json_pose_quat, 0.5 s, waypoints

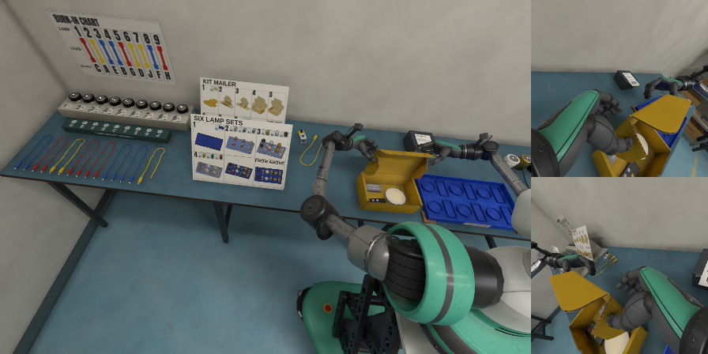R 580 -92 987, -44 77 -46, 89 44 -11, 53, tips 15 13 125, 21 81 125, 4 81 125, -12 81 122, -27 83 110. L 571 108 985, -36 -82 -46, -93 34 12, 54, tips 16 -12 124, 21 -81 125, 4 -81 126, -12 -81 121, -28 -83 110. Base. Camera -142 527 1746, 58 2 -82, 10 -99 5
{"right": {"position": [0.580, -0.092, 0.987], "rotation": [0.466, -0.476, -0.708, -0.234], "gripper": 0.053, "thumb": [0.015, 0.013, 0.125], "index": [0.021, 0.081, 0.125], "middle": [0.004, 0.081, 0.125], "ring": [-0.012, 0.081, 0.122], "little": [-0.027, 0.083, 0.110]}, "left": {"position": [0.571, 0.108, 0.985], "rotation": [0.454, 0.513, -0.681, 0.257], "gripper": 0.054, "thumb": [0.016, -0.012, 0.124], "index": [0.021, -0.081, 0.125], "middle": [0.004, -0.081, 0.126], "ring": [-0.012, -0.081, 0.121], "little": [-0.028, -0.083, 0.110]}, "base": [0.000, 0.000, 0.000]}

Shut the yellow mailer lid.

{"right": {"position": [0.573, -0.091, 0.985], "rotation": [0.460, -0.477, -0.710, -0.240], "gripper": 0.048, "thumb": [0.015, 0.013, 0.124], "index": [0.021, 0.075, 0.125], "middle": [0.004, 0.074, 0.125], "ring": [-0.012, 0.075, 0.122], "little": [-0.027, 0.078, 0.110]}, "left": {"position": [0.565, 0.106, 0.985], "rotation": [0.450, 0.508, -0.688, 0.259], "gripper": 0.042, "thumb": [0.016, -0.019, 0.124], "index": [0.021, -0.075, 0.125], "middle": [0.004, -0.075, 0.125], "ring": [-0.012, -0.075, 0.121], "little": [-0.028, -0.078, 0.110]}}
